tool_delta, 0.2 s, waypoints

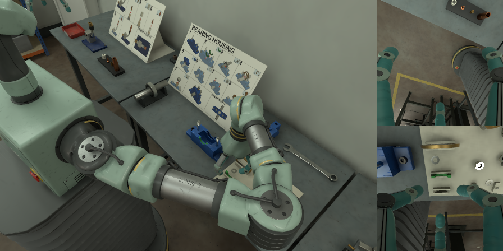R 133 695 447, -7 100 -6, 14 -4 -99, 64, tips 0 -40 146, 35 20 147, -34 20 146. L -584 467 1064, 0 100 0, 100 0 4, 142, tips 0 82 147, 71 -41 147, -71 -41 147. Base. Camera 792, 0 75 67, 100 0 0

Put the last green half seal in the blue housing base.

R502505503500500496501t500499500i501500500m500500500 L500500500 B500500500
